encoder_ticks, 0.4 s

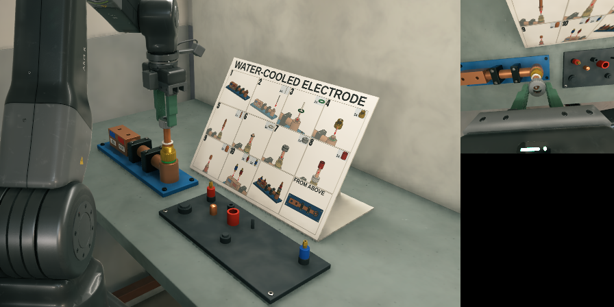R joints -38 37 79 0 65 48, 511 273 169, 0 0 -100, -17 -99 0, 35. Torso joints 489. Base. Camera -155 -508 555, 68 60 -42, 66 -75 0
1613,2467,2942,2049,2782,2592,35,489,0,0,2048

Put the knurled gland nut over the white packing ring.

1615,2477,2949,2049,2765,2590,0,489,0,0,2048
